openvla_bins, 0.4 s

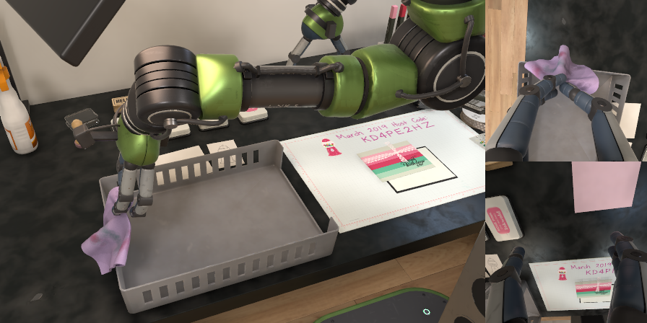R 166 -202 1072, -2 77 64, 95 -19 26, 126, tips 0 -75 146, 12 74 147, -12 74 147. L -174 58 706, -28 82 50, -37 -57 73, 0, tips 0 -2 143, 12 -8 150, -12 -20 144. Camera 623, 0 -77 -63

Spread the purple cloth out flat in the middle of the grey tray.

128 128 128 128 128 128 255 128 128 128 128 128 128 128 128 128 187 121 162 129 132 129 0 128 128 128 128 128 128 128 128 128
